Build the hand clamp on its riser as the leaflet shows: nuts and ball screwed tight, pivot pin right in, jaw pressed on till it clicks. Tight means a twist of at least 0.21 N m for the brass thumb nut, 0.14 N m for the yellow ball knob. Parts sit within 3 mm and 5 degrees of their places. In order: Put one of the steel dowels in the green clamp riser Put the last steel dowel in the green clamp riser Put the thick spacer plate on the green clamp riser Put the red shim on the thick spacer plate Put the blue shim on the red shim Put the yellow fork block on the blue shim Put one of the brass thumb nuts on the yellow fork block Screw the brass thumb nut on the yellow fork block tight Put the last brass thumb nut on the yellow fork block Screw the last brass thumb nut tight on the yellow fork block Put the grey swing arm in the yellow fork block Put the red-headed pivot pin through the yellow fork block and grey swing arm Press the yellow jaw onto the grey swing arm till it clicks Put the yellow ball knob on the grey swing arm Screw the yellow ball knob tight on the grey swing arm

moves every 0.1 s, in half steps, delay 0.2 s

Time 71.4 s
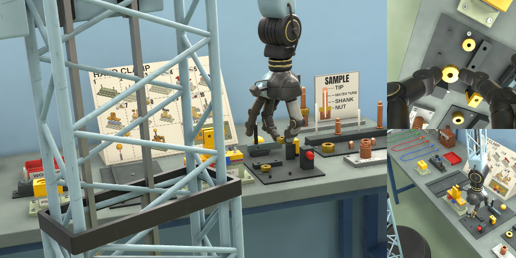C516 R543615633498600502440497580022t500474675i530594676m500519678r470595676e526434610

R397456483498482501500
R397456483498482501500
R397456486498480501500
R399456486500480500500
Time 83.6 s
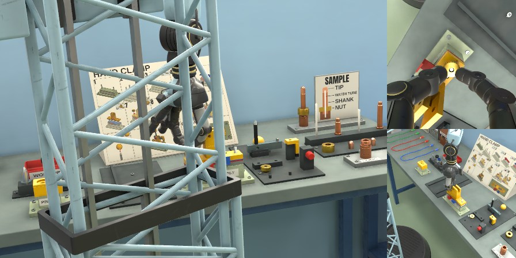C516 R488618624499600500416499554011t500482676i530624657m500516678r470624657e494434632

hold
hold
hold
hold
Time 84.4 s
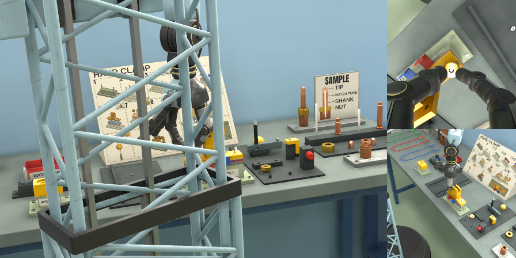C516 R488619624498600500414499551010t500482676i530624657m500515677r470624657e494435632

R502508499500614500500e543510483
R502508499501620502500e549512478
R502508499500622500500m500500502e555514475
R501508497500622500500
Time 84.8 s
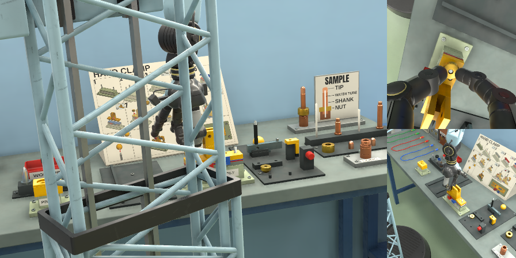C516 R488619624499600501477499597010t500482676i530624657m500515677r470624657e501436629

R501508497500620500500
R501506497498612501500m500501502
R501500497498574501500t500501500
R499496498500524500500m500501502
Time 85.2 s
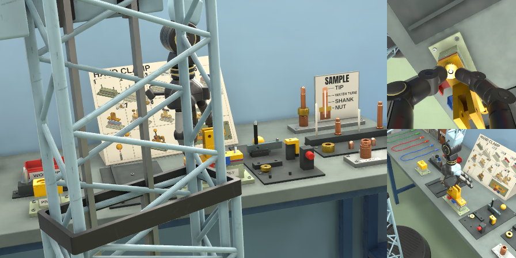C516 R488619624500600501546499589010t500482676i530624657m500515678r470624657e513438623

R499496498501460502500e484490509
R500496500499410503500e453486526
R500498500498386501500m500499499
R498500501499382498500
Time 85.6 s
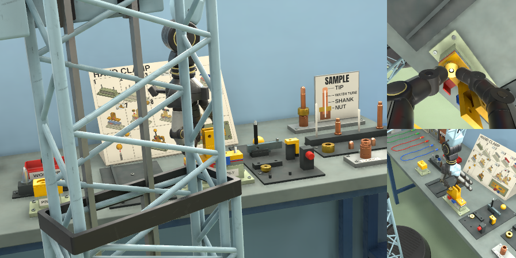C516 R488618624499600501531499595011t500483676i530624657m500516680r470624657e511436624

R500498500500382500500
R500498500500382500500
R500500500500382500500
R499502498499390498500
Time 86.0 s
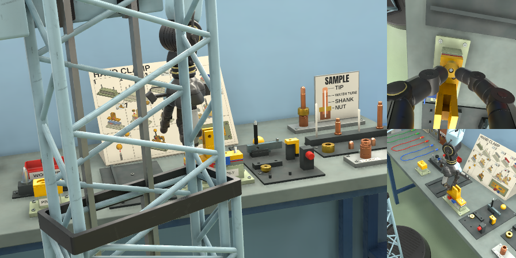C516 R488618624498600500450499586009t500483676i530624657m500515678r470624657e500435629

R499508498499430498500
R499514498500480500500e499514507
R500512500500544500500e524514494
R502510499500592500500
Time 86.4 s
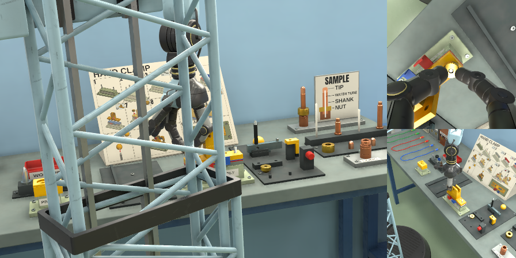C516 R488619624499600499413499550009t500483676i530624657m500515678r470624657e494435632

R502510499499618498500m500501501
R502510499500622500500t500499500
R501508497500622500500
R501508497500622500500t500499501e565518469
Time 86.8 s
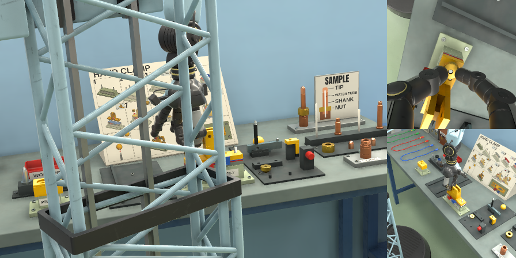C516 R488619624499600501466499594009t500483676i530625657m500515677r470624657e501436629

R501508497500622500500e571522464
R501508497498616501500m500501502e574522460
R501502497498576501500e547512473
R501496497498526501500
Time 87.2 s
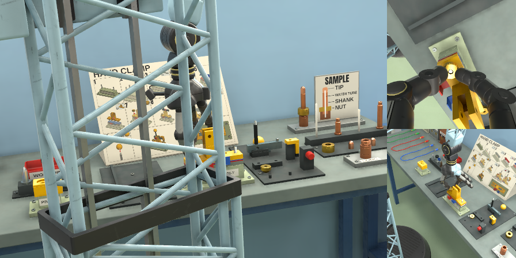C516 R488619624500600502545499589009t500483676i530624657m500515677r470624657e514438622

R499496498500462500500
R499498498500414500500
R497498499500386500500
R500498500500382500500m500499499
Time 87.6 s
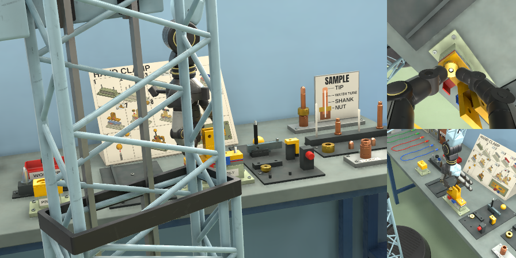C516 R488619624499600501521499598011t500482676i530624657m500516679r470624657e511437623

R500498500500382500500
R500498500499382498500t500500499
R500500500499382498500e450496525
R498502501499392498500
